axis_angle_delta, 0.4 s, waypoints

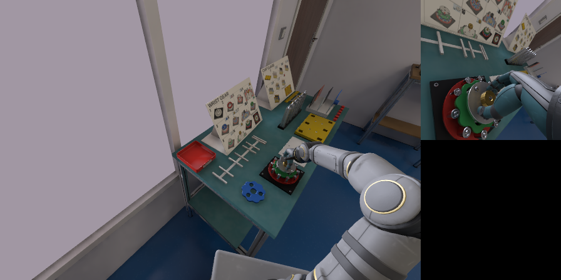R 563 -66 885, -3 -1 -100, 100 3 -3, 37, tips 13 14 104, 19 63 105, 4 64 105. Base. Camera 19 176 1483, 72 15 -68, 20 -98 0

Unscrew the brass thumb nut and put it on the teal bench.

position: 0.3 -0.4 0.5; rotation: -0.01 -0.03 -1.00 55.8; gripper: 3.7; thumb: 0.0 0.0 0.0; index: -0.1 0.1 0.0; middle: -0.1 0.0 0.0
base: 0.0 0.0 0.0
